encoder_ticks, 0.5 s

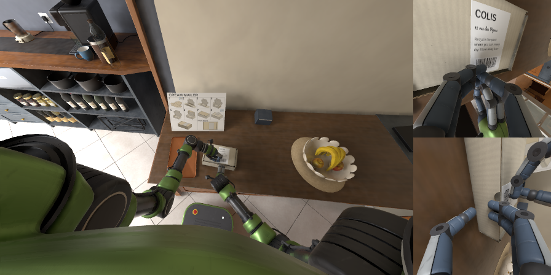R joints -47 -15 96 -10 -73 51, 401 -29 45, 79 -3 -61, 61 -2 79, 20, tips 0 -19 146, 12 18 147, -12 18 147. L joints -7 2 80 73 -83 83, 456 -3 88, -1 -53 -85, -3 -85 53, 0, tips 0 -1 142, 12 -1 145, -12 -1 145. Torso joints 790. Base. Camera 99 12 950, 50 9 -86, 18 -98 0
1518,1878,3138,1939,1216,2626,20,0,-19,146,12,18,147,-12,18,147,1970,2068,2957,2874,1109,2997,0,0,-1,142,12,-1,145,-12,-1,145,790,0,0,2048

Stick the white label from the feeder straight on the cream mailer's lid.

1491,1813,3235,1922,1198,2648,57,0,-39,146,12,38,147,-12,38,147,2020,2052,3031,2878,1054,3037,20,0,22,145,12,-23,147,-12,-23,147,790,0,0,2048
